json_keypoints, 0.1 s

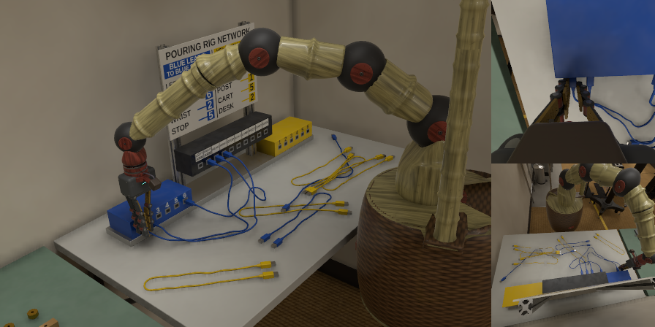R 760 220 60, 0 0 -100, -27 -96 0, 14. Base. Camera -66 1212 864, 40 -80 -44, -90 -42 -6
{"arm": {"points": [760.0, 220.7, 180.4, 764.2, 236.6, 60.4, 755.2, 204.3, 60.5]}, "base": [0.0, 0.0, 0.000]}

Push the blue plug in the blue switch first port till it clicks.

{"arm": {"points": [762.5, 220.3, 181.0, 766.2, 233.7, 61.0, 758.8, 207.0, 61.0]}}
